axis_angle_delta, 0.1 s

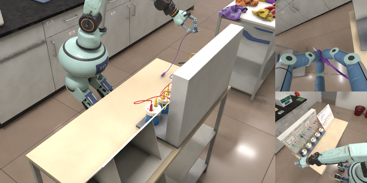R 564 194 253, 73 29 -62, -43 -50 -75, 7, tips 0 -10 143, 12 3 144, -12 4 145. Base. Camera 994 -1332 984, -36 70 -61, 88 48 2

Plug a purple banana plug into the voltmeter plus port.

position: 1.2 -0.9 1.1; rotation: -0.69 -0.20 -0.70 7.2; gripper: 0.0; thumb: 0.0 0.0 0.0; index: -0.8 -0.1 -0.3; middle: 0.8 -0.1 -0.3
